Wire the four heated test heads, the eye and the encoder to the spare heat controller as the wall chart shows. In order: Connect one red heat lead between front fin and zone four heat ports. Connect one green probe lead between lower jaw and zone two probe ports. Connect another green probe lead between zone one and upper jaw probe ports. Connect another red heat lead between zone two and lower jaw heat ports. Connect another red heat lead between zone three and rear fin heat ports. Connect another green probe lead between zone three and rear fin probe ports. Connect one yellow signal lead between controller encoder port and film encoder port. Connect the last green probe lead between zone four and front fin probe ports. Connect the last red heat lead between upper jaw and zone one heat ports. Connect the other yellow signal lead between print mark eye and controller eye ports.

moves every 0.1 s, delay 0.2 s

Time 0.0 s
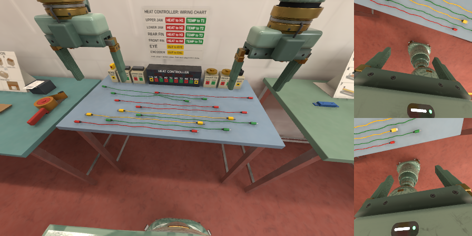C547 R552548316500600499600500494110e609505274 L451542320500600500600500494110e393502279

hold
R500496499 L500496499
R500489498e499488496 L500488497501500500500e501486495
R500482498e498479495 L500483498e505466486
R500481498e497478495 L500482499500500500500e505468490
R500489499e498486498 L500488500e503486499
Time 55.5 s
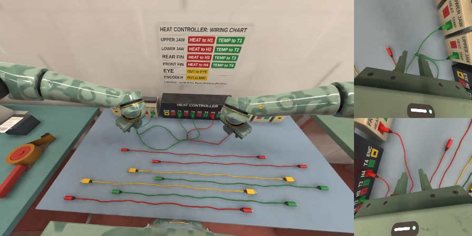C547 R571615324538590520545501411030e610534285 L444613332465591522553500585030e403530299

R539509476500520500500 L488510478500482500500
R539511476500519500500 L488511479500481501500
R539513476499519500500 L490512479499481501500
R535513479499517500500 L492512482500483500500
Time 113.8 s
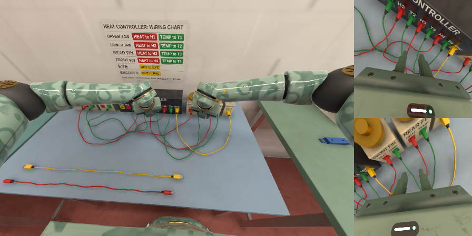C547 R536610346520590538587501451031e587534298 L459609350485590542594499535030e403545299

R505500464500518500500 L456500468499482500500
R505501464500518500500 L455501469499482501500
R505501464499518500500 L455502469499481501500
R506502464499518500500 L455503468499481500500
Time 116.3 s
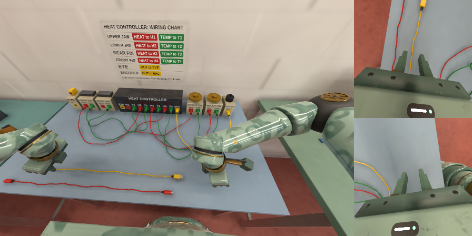C547 R544621282542591497494500400031e589550296 L381620293458591502506500600030e362543239

B494525500
B492531500
B490536500
B489540500
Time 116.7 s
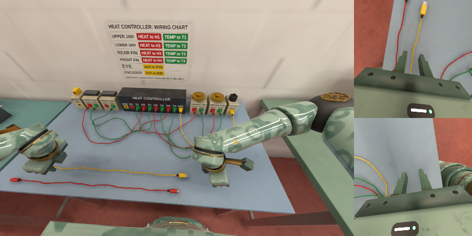C547 R544621282542591497494500400031e587550296 L381620293458591502506500600030e361543238

B489543500
B489544500
B489543500
B489542500
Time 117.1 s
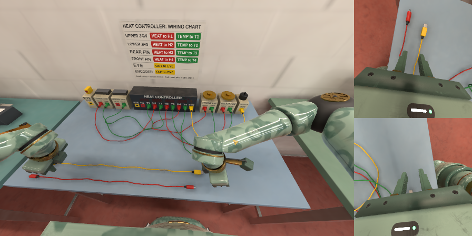C547 R544620282542591497494500400031e589550296 L381620293458591502506500600030e363543239

B490538501
B491533501
B493527500
B494522500
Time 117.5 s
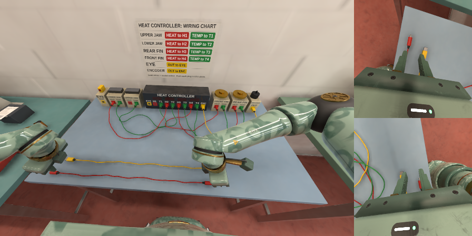C547 R544620282542591497494500400031e590550296 L381621293458591502506500600030e364543239

B496514500
B499506500
hold
hold
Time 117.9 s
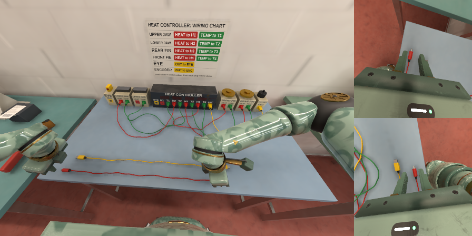C547 R544620282542590497494500400031e590550297 L381621293458591502506500600030e363543239

hold
hold
hold
hold
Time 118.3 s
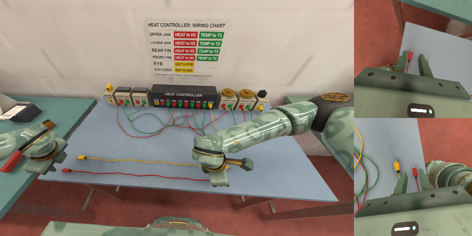C547 R544620282542591497494500400031e589550296 L381620293458591502506500600030e363543239

R501518499500500500497 L503517499500501500497
R501534499 L504534497500501500497
R501533500 L503533498500501500500
R501523500 L501522500
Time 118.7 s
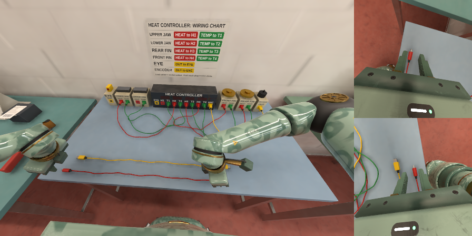C547 R544628282543590497494500400028e589555296 L382628293458591502506500600027e363545242

R500513499e497504500 L501513499
R500506500e497497502 L500506499
L500502500
hold
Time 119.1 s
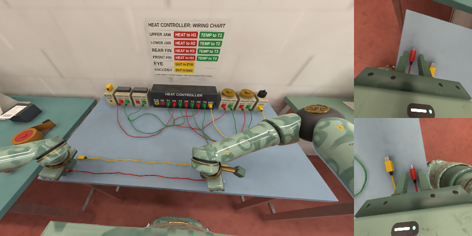C547 R544635282542591497494500400028e587558296 L382634293457590503507500600027e364546245

hold
R500500500500500500472 L500500500500500500473
hold
hold
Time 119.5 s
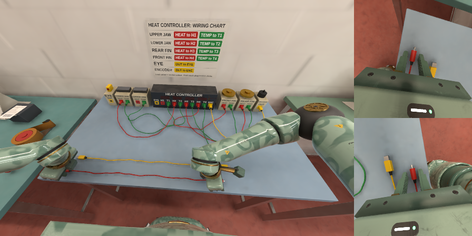C547 R544635282542591497494500400012e587557296 L382634292457590502507500600013e364546245

hold
R500494501500499500500 L502493502501501500500
R499483503500496500500 L506480505501503500500
R499475507500491500500 L514470509500507500500
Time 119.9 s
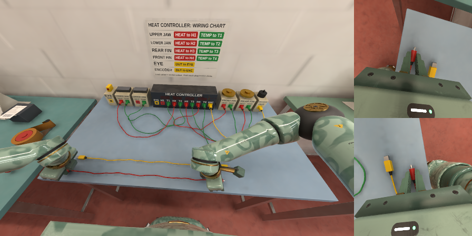C547 R544633282542591498495500400012e587557296 L383632293458590504508500600013e364546245

R498473512500486500500 L524469515500513500500
R496475518500484500500 L532473522500517500500
R495478522500483500500 L536477525500518500500
R495481525500482500500 L538482526499518500500
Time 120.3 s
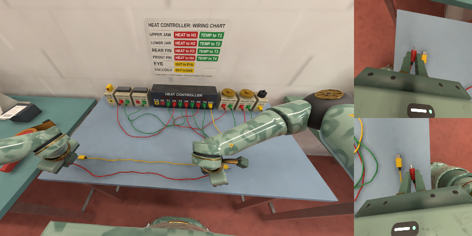C547 R543623288542591505513500401012e586546298 L391621299459591511525499597013e364545247

R495484526500482500500 L539485526500518500500
R494486528501482500500 L541487526500518500500e514498537
R493488529501483500500 L541489526500518499500e517496537
R493490529500483500500 L541491527500518499500
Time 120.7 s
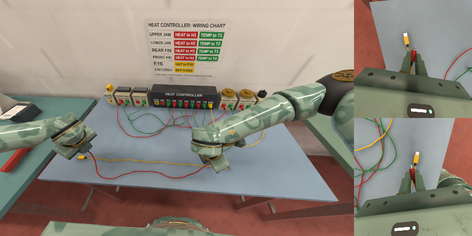C547 R541616301538591518542500409012e585536298 L410614312464590522553500585013e369546262

R493491529500482500500 L541492527500518499500
R493492530500482500500 L542493526501518500500
R493493531501482500500 L542494526501518500500
R493495530501482500500 L542495526500518499500
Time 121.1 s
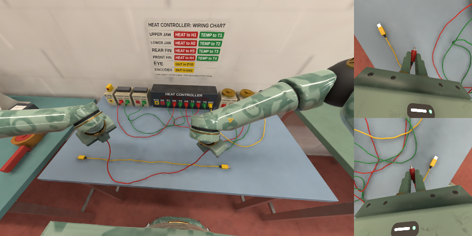C547 R538612312533591525562499421012e585530298 L425611322470591530571500571013e378544277

R492495530500482500500 L542495526500518499500
R492496530500483500500e504500499 L542496526500518499500
R492497530501483500500 L542497526500519500500
R492498530501482500500 L542498526501519500500
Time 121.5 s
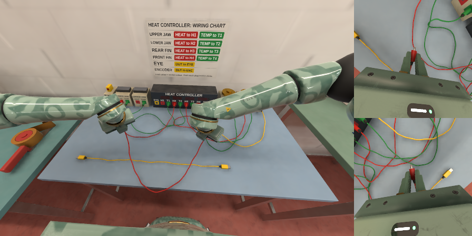C547 R535611325526591533580499440012e585529297 L443609334479591536587500549013e389544289

R492498530500482501500 L542498526501518499500
R492499530500482501500 L542499525500518499500
R492500530500482500500 L542501525500518499500
R492501529501482500500 L542502525501518499500
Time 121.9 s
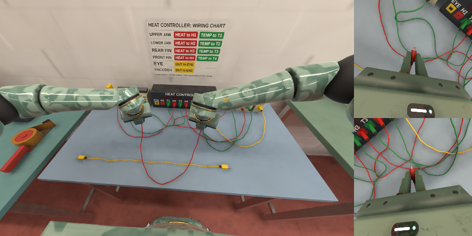C547 R531610338516591539593500463012e585529297 L461608345490591541597500524013e401544298

R492502529501482500500 L541503525501518499500
R493503527500485501500 L537503523501515500500
R493504524500490501500 L531504519501510500500
R495504517501494500500 L521503512500505499500
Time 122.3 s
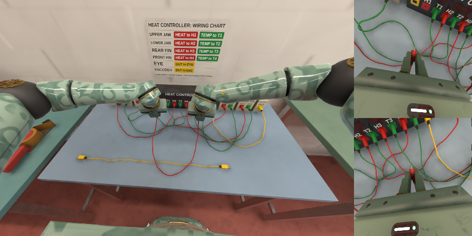C547 R528612352504591541599500490012e584532298 L481610357501591542600500497013e414546304

L508501505500502499500
hold
hold
hold
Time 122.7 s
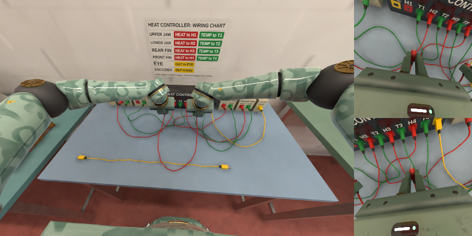C547 R527613356503590542600500494012e582534299 L485610359503591542600500493013e419547306

B501504500
B503513500
R498499500 B507526500
B511538500
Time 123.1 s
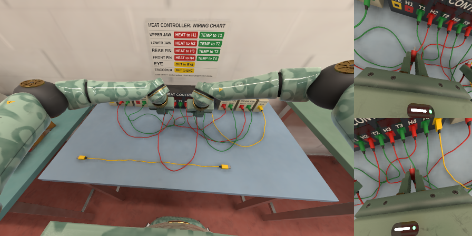C547 R526613356503590543600500493012e583534299 L484610359503591542600500494013e419547305

L497501501 B513548500
B515555501
B516559501
B515558500
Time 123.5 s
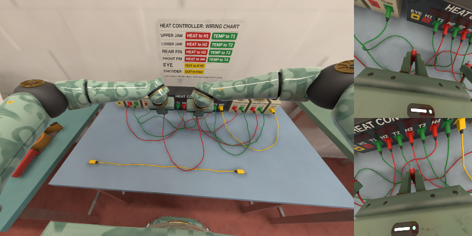C547 R527613356503591542600500493012e582534299 L484611359503591542600500494013e418548305

B514554500
B513547500
B510536500
B506523500
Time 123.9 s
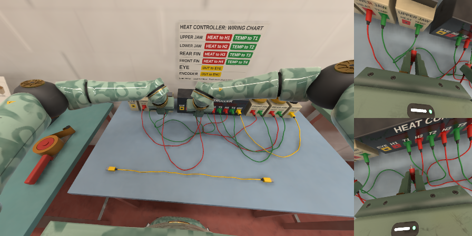C547 R527613356503591542600499493012e585534298 L485611359503591542600499494013e421548305

B503510500
R503499498500499501500
hold
hold
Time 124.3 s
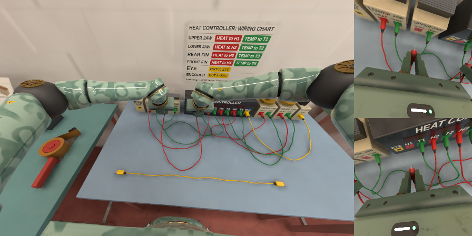C547 R527613356503591542600500494012e583534299 L484610359503591542600500494013e418548306

hold
hold
hold
hold
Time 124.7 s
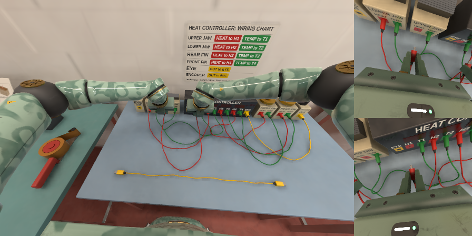C547 R527613356502591542600500494012e583534299 L484610359503591542600500494013e419548306

hold
R500500501 L500500501
R501505507 L501506506
R502512513 L503513512
